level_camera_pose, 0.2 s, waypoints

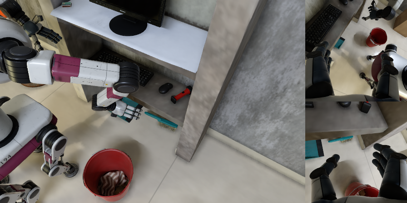R -78 1017 717, 68 67 29, 63 -35 -69, 86, tips 0 -52 145, 23 51 147, 0 51 147, -23 51 147. L -524 750 948, 64 72 -25, -18 -18 -97, 126, tips 0 76 145, 23 -74 147, 0 -74 147, -23 -74 147. Camera 1083, 3 79 61, 100 -3 0
R480754429568567529563465431086t500500500i500500500m500500500r500500500 L369688487564572475482482403126t500500500i500500500m500500500r500500500

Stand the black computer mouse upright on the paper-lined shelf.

R489751440565569531565470430086i500501500
